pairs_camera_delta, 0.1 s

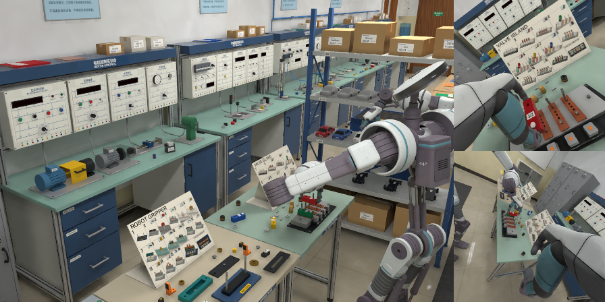R 882 -110 2635, 0 94 34, -93 12 -34, 22, tips 24 29 133, 25 88 135, 9 54 92. L 461 258 2361, 0 93 37, 82 21 -54, 53, tips 20 -8 153, 21 -105 154, 9 -56 79. Base. Camera 1169, 0 -94 -34

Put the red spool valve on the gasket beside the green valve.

R: position x=+0 y=+0 z=+0 grip=+1 thumb thumb_x=+0 thumb_y=+0 thumb_z=+0 index index_x=+0 index_y=+0 index_z=+0 middle middle_x=+0 middle_y=-1 middle_z=+0 | L: position x=+0 y=+5 z=+2 grip=-15 thumb thumb_x=+2 thumb_y=-26 thumb_z=-2 index index_x=+3 index_y=+26 index_z=-3 middle middle_x=+0 middle_y=+0 middle_z=+0 | base forward=+0 left=+0 turn_left=+0.0
